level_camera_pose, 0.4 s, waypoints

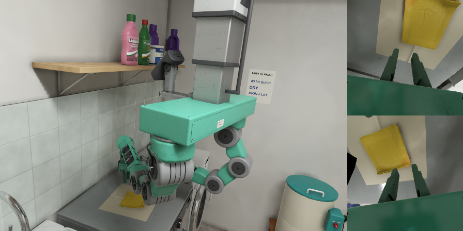R -102 747 1222, -18 98 3, 16 0 99, 32. L -223 749 1229, 5 100 0, -16 0 -99, 32. Base. Camera 841, 2 25 97, 100 -8 0
R474687556482598503516500599032 L444687557505600500484500401032 B500500500

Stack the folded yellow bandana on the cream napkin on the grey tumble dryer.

R474681555483599503517500599032 L444681557505600499483500402032
